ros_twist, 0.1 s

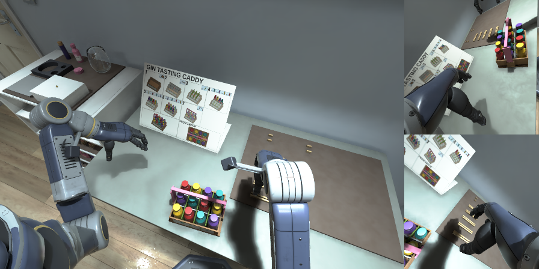R 377 -120 207, 0 0 -100, 98 -19 0, 77, tips 15 1 124, 24 93 126, 6 93 125, -10 41 66, -21 39 60. L 428 300 183, 0 0 -100, -50 87 0, 96, tips 15 12 123, 21 -106 124, 4 -106 125, -13 -107 122, -28 -104 102. Base. Camera 108 11 710, 63 8 -78, 12 -99 0

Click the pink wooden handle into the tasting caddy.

right_twist: {linear: {x: 0.061, y: -0.212, z: 0.007}, angular: {x: 0.01, y: 0.01, z: -0.04}}
right_gripper: {position: 0.086}
right_thumb: {thumb_x: 0.000, thumb_y: -0.018, thumb_z: 0.000}
right_index: {index_x: 0.000, index_y: 0.013, index_z: 0.000}
right_middle: {middle_x: 0.000, middle_y: 0.018, middle_z: 0.000}
right_ring: {ring_x: 0.000, ring_y: 0.000, ring_z: 0.000}
right_little: {little_x: 0.000, little_y: 0.000, little_z: 0.000}
left_twist: {linear: {x: 0.000, y: 0.000, z: 0.000}, angular: {x: 0.00, y: 0.00, z: 0.00}}
left_gripper: {position: 0.096}
left_thumb: {thumb_x: 0.000, thumb_y: 0.000, thumb_z: 0.000}
left_index: {index_x: 0.000, index_y: 0.000, index_z: 0.000}
left_middle: {middle_x: 0.000, middle_y: 0.000, middle_z: 0.000}
left_ring: {ring_x: 0.000, ring_y: 0.000, ring_z: 0.000}
left_little: {little_x: 0.000, little_y: 0.000, little_z: 0.000}
cmd_vel: {linear: {x: 0.000, y: 0.000}, angular: {z: 0.00}}
